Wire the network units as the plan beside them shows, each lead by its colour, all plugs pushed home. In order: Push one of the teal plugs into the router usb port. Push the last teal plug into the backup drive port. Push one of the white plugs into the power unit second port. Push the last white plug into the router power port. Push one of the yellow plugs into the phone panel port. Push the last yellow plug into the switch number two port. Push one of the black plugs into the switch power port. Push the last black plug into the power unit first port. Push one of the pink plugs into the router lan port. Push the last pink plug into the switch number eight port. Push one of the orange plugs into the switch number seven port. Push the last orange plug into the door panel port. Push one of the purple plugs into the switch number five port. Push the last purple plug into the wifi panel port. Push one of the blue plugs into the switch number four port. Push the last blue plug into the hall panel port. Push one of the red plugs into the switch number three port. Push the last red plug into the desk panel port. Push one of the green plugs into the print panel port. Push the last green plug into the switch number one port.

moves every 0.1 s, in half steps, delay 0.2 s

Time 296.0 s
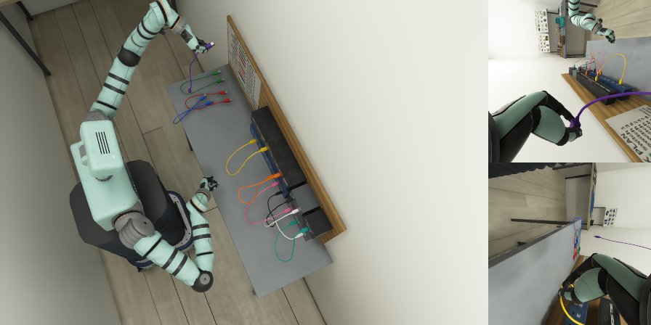C570 R477898370564571530457500590000t513532605i513547606m505537562e469866264 L472790466564571530458499591002t513471604i513450605m505462553e391813476

L545536427
L545534429t503478491i504522490
L543534431t503476490i504523489
L541532431t503478491i504521490
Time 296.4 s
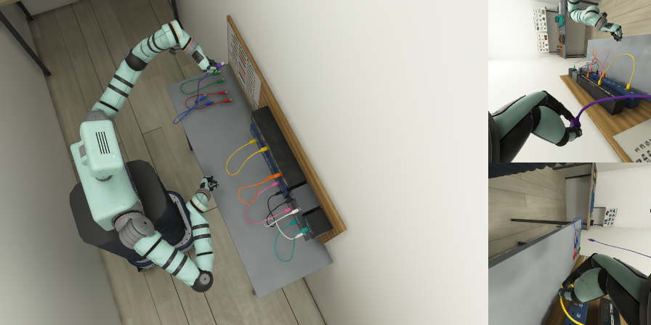C570 R477898370564571530457500590000t513532605i513547606m505537562e469866264 L483798451564571530458499591003t513472604i513450605m505462553e398817474

L541530431t502481493i503519492e534510478
L543532431t502483494i503516493
L543536433t502481493i501519492
L540540438t505479491i498522489
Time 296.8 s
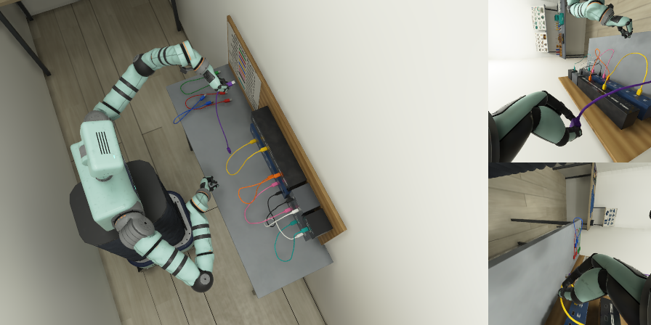C570 R477898370564571530457500590000t513532605i513547606m505537562e469866264 L493806435564571530458499591002t511471604i520451605m505462553e406819469

L531546451t507477490i500524488
L519554468t509476489i498525486
L506560483t510478491i502522489
L496562496t508485495i502514495
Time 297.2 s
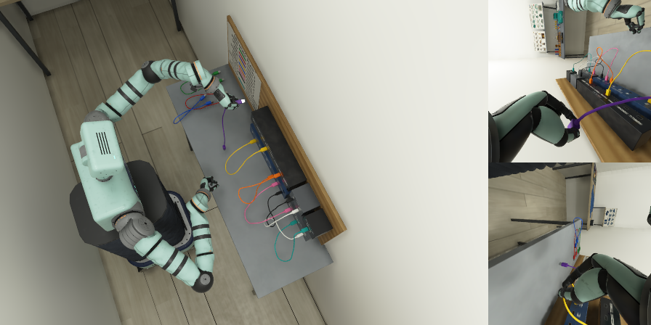C570 R477898369564571530457500590000t513532605i513547606m505537562e469866264 L501817424564571530459499591002t510471604i514451605m505462553e413825465

L490562501t506488496i501510496
L484564502t503486496i501512496
L476566500t501484494i502515494
L470568499t500482493i503518493
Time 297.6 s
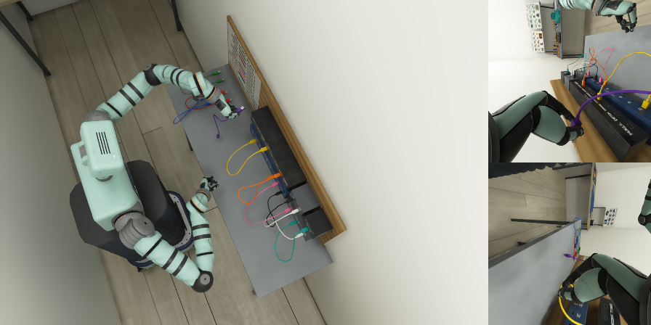C570 R477898370564571530457500590000t513532605i513547606m505537562e469866264 L499834424564571529459500591003t516472604i513450605m505462553e410834469

L466568500t500480492i504520491
L462568500t500477490i504523489
L460568498t500475489i505525488
L460570498
